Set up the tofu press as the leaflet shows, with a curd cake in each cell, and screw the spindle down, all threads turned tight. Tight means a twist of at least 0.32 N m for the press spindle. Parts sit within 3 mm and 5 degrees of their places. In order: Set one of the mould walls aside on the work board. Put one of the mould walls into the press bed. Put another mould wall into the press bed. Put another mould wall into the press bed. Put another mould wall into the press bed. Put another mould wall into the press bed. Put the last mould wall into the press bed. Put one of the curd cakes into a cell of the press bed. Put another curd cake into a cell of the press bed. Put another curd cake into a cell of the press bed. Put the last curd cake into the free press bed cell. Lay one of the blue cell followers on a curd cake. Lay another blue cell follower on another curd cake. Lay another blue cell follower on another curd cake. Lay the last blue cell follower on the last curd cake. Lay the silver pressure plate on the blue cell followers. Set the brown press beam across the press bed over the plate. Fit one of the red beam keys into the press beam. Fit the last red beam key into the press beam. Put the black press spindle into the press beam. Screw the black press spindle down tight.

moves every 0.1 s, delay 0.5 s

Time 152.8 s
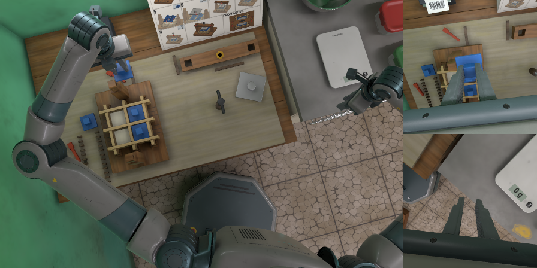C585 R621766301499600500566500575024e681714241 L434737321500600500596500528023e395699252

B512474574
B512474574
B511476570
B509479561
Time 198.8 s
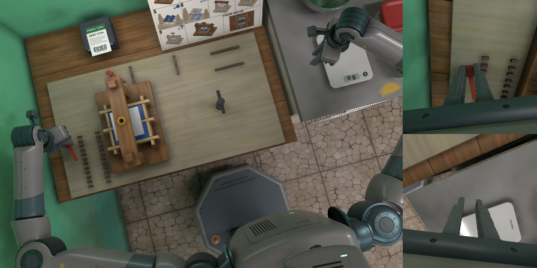C585 R598765341500600500526500597024e671714299 L373789267500600500588500547017e392713184

L552465537500537499500
L552465537500537499500
L552465537500537500500e517483547
L552465537500537500500
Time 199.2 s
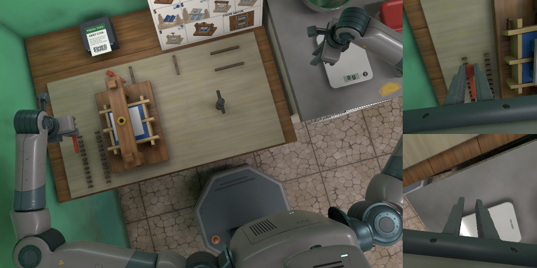C585 R598766341500600500526500597024e671714299 L386773277500600500599500517017e393709192

L552465536500537500500
L552465537500536500500
L552465537501536500500
L552468537501537500500
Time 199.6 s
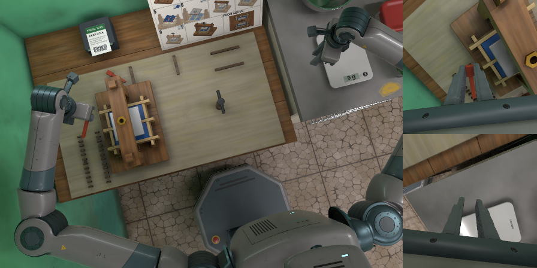C585 R598766341500600500526500597024e671714299 L403761290500600500597500474017e397704205

L553480537501538500500e532487548
L552495537500537500500e533493546
L542519530500530500500
L529537521500521500500
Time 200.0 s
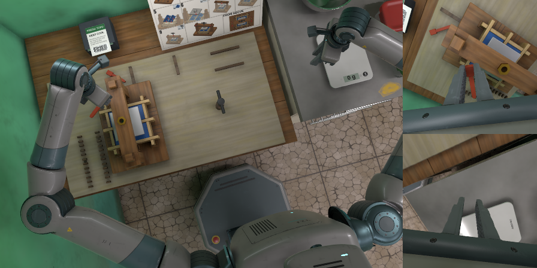C585 R598766341500600500526500597024e671714299 L420750302500600500577500436017e403698220

L515542510501511499500
L506535503
L501520499
hold
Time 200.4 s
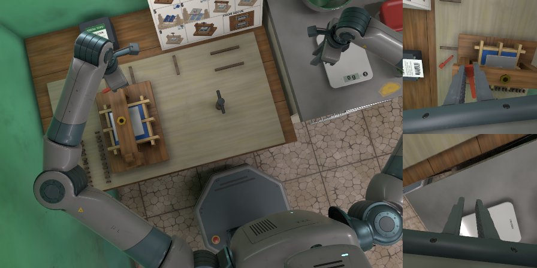C585 R598766341500600500526500597024e671714299 L437742315500600500543500410017e413694235

hold
hold
hold
hold
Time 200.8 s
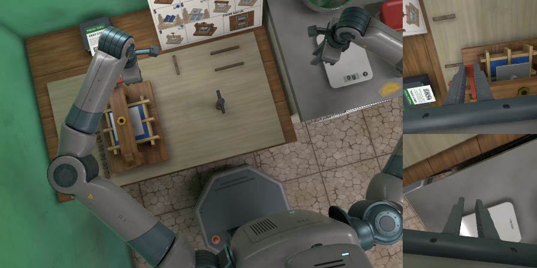C585 R598766341500600500526500597024e671714299 L445755321500600500525500403017e417700241

hold
hold
L500499498
hold
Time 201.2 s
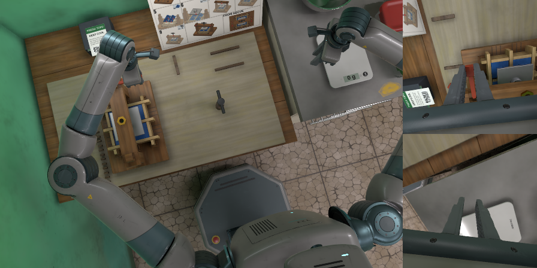C585 R598766341500600500526500597024e671714299 L445757321500600500525500403017e416701241

hold
L499501498500500501500
L499503498
L498504498500501502500
L497505497
L496505497
L494505497500500500500
L493503497
